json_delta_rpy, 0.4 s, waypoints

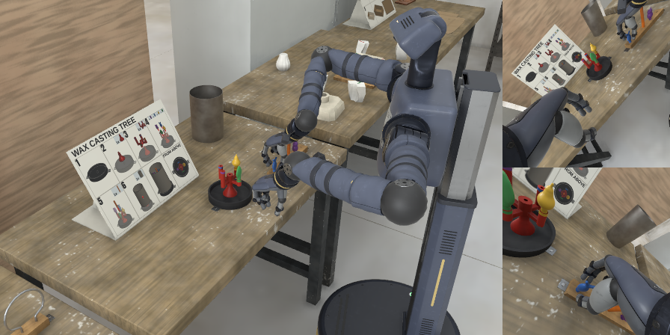R 479 -100 851, 0 0 -100, 95 -32 0, 29, tips 15 25 124, 24 69 125, 7 69 125, -10 40 66, -21 39 59. L 405 301 963, 1 0 -100, -82 57 -1, 30, tips 15 -24 124, 24 -69 126, 6 -70 125, -10 -41 66, -21 -39 60. Base. Camera 160 1525 1887, 20 -82 -54, -97 -24 0

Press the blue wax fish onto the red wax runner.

{"right": {"position": {"x": 0.1, "y": -0.1, "z": 0.4}, "grip": 0.19, "thumb": {"thumb_x": 0.1, "thumb_y": 5.6, "thumb_z": 0.0}, "index": {"index_x": 0.0, "index_y": -6.8, "index_z": 0.0}, "middle": {"middle_x": 0.0, "middle_y": -5.8, "middle_z": 0.0}, "ring": {"ring_x": 0.0, "ring_y": 0.0, "ring_z": 0.1}, "little": {"little_x": 0.2, "little_y": 0.0, "little_z": 0.1}}, "left": {"position": {"x": -0.1, "y": 0.0, "z": 0.0}, "grip": 0.32, "thumb": {"thumb_x": 0.1, "thumb_y": 0.1, "thumb_z": 0.0}, "ring": {"ring_x": 0.0, "ring_y": -0.1, "ring_z": 0.0}, "little": {"little_x": 0.2, "little_y": 0.1, "little_z": 0.0}}}
